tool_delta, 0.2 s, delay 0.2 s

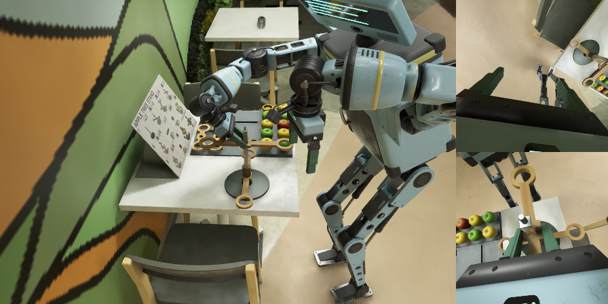R 15 804 1088, 67 74 -6, -10 1 -100, 37. L 150 572 718, 0 100 0, -20 0 98, 110. Base. Camera 1749, -3 61 79, 100 5 0

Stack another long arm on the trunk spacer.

R450501556500500500463 L500500500 B500500500
